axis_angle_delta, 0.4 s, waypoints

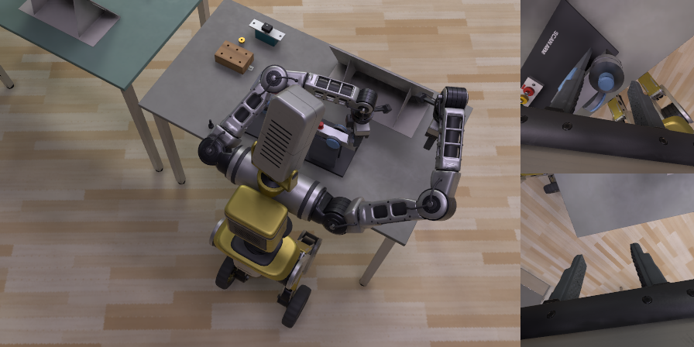R 379 -360 430, 0 0 -100, 100 0 0, 59. L 376 -134 257, 0 0 -100, -85 -52 0, 58. Base. Camera -574 -327 1826, 38 23 -90, 50 -86 -1

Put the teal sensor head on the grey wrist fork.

right position: 0.0 0.0 0.0
left position: 0.1 0.0 0.3; gripper: 5.8
base: 0.0 0.0 0.0
